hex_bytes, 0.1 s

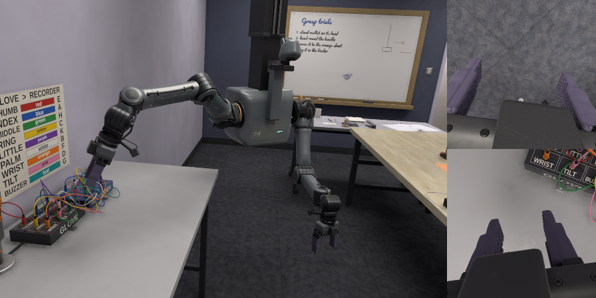R -395 416 995, -41 90 -18, -41 -1 91, 50. L 480 821 1317, 0 100 0, -88 0 -48, 94. Base. Camera 1436, 1 29 96, 100 -5 0

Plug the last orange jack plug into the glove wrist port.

7E97EF7F07FA7FB80372B800800800800800800000800800800
